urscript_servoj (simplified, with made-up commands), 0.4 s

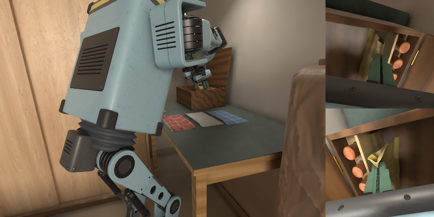R joints 119 -7 -116 50 -93 73 4, 655 -13 898, 32 -22 -92, -76 52 -39, 3. L joints 106 11 -77 41 78 -68 -97, 739 124 915, 32 -22 -92, 76 -52 39, 2. Torso joints 424. Base. Camera -419 -574 1073, 71 66 -24, 67 -74 -6
right: servoj([2.0816, -0.1182, -2.0261, 0.8757, -1.6188, 1.2778, 0.0746])
right: rq_move(249)
left: servoj([1.8440, 0.1976, -1.3369, 0.7079, 1.3630, -1.1846, -1.6943])
left: rq_move(251)
set_torso([0.424])
set_base([0.000, 0.000, 0.0000])

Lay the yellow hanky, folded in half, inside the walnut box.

right: servoj([2.0648, -0.1116, -1.9863, 0.8813, -1.5697, 1.2928, 0.0557])
right: rq_move(255)
left: servoj([1.8437, 0.2234, -1.3532, 0.7545, 1.3609, -1.2688, -1.6671])
left: rq_move(255)
set_base([0.000, 0.000, 0.0004])
